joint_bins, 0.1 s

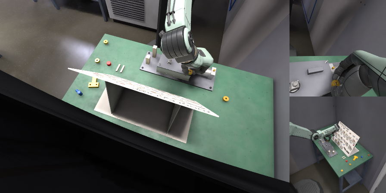R joints -11 39 46 33 -104 -118, 589 204 898, -2 1 -100, -67 75 2, 13, tips 18 39 148, 31 72 150, 8 72 149, -13 52 67. Torso joints 771. Base. Camera 978 136 1405, -37 -14 -92, -33 94 -1

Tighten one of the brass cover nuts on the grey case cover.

130 122 139 131 131 141 0 128 128 128 128 128 128 128 128 128 128 128 128 128 128 128 128
